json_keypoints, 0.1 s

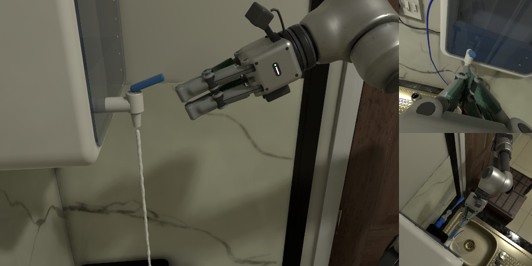R 773 2 1550, 91 -1 -42, -2 -100 -1, 0. Camera 805 471 1708, -8 -91 -41, -100 9 -1
{"arm": {"points": [663.9, 3.4, 1600.5, 772.9, 12.1, 1550.1, 772.6, -7.9, 1549.9]}}

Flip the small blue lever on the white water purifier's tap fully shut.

{"arm": {"points": [689.0, 1.6, 1611.5, 798.1, 10.3, 1561.4, 797.8, -10.1, 1561.2]}}
